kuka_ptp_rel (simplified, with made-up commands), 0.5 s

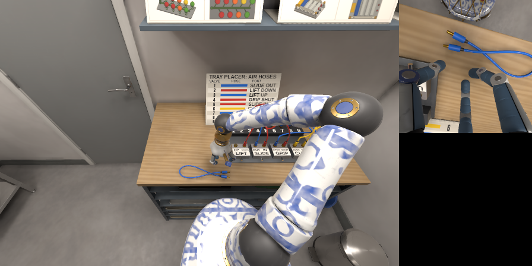R joints 46 45 69 127 -57 51 -14, 412 61 68, 0 0 -100, 27 96 0, 37, tips 0 -48 146, 13 8 147, -13 8 146. Torso joints 598. Base. Head 0 50. Camera 17 151 738, 64 0 -77, 0 -100 0

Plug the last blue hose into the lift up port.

PTP_REL {A1 1.06, A2 0.05, A3 0.53, A4 4.68, A5 -4.30, A6 -0.70, A7 -7.01}
